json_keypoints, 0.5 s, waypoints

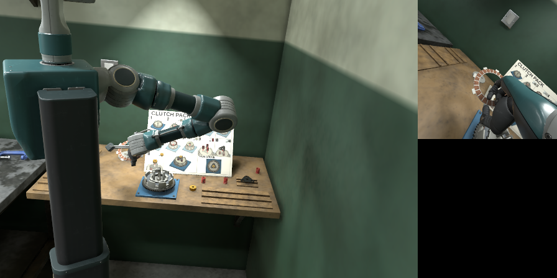R 330 -293 125, 33 -10 -94, 91 -24 35, 6, tips 17 31 107, 18 60 108, 6 45 63, -10 43 56, -22 42 51. Base. Camera -865 98 757, 78 -49 -38, -50 -86 9
{"arm": {"points": [290.5, -280.5, 237.5, 318.3, -289.5, 120.4, 342.4, -295.8, 129.6], "thumb": [17.1, 31.2, 107.4], "index": [18.0, 60.0, 108.2], "middle": [6.5, 45.2, 62.9], "ring": [-9.9, 43.4, 56.0], "little": [-22.4, 42.4, 50.7]}, "base": [0.0, 0.0, 0.000]}

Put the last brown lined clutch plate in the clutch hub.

{"arm": {"points": [290.2, -280.2, 237.4, 321.1, -290.0, 121.4, 339.2, -294.8, 128.4], "thumb": [18.3, 41.2, 102.0], "index": [19.6, 51.1, 103.9], "middle": [6.5, 44.8, 63.7], "ring": [-10.0, 42.6, 55.6], "little": [-22.1, 42.4, 50.5]}, "base": [-2.2, -1.7, -0.199]}
